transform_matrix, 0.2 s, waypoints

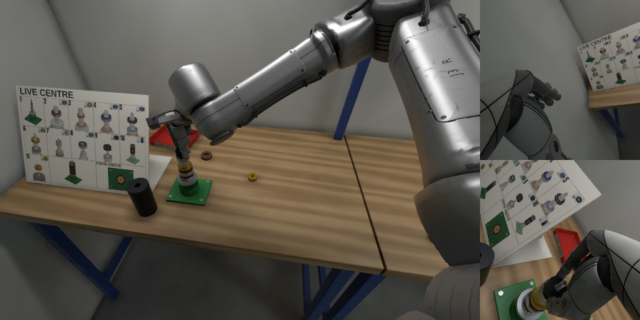R 635 -47 168, -1 1 -100, 98 22 -1, 15, tips 15 29 134, 17 72 135, 7 48 67, -11 47 60. L 460 523 501, 0 0 -100, -100 0 0, 104, tips 9 10 133, 25 -112 135, 7 -113 135, -11 -113 131. Base. Head -20 41. Camera 133 -28 557, 70 -26 -66, -34 -94 0
right matrix: -0.221 0.975 -0.007 0.635 0.975 0.221 0.006 -0.047 0.008 -0.006 -1.000 0.168; gripper: 0.015; thumb: 0.015 0.029 0.134; index: 0.017 0.072 0.135; middle: 0.007 0.048 0.067; ring: -0.011 0.047 0.060
left matrix: 0.000 -1.000 -0.002 0.460 -1.000 0.000 -0.001 0.523 0.001 0.002 -1.000 0.501; gripper: 0.104; thumb: 0.009 0.010 0.133; index: 0.025 -0.112 0.135; middle: 0.007 -0.113 0.135; ring: -0.011 -0.113 0.131
base: 0.000 0.000 0.000
head: -0.351 0.724

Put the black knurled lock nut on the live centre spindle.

right matrix: 0.280 0.960 -0.002 0.636 0.960 -0.280 -0.004 -0.047 -0.005 -0.001 -1.000 0.166; gripper: 0.001; thumb: 0.014 0.044 0.129; index: 0.019 0.056 0.131; middle: 0.007 0.049 0.067
left matrix: 0.000 -1.000 -0.003 0.460 -1.000 0.000 -0.001 0.524 0.001 0.003 -1.000 0.501
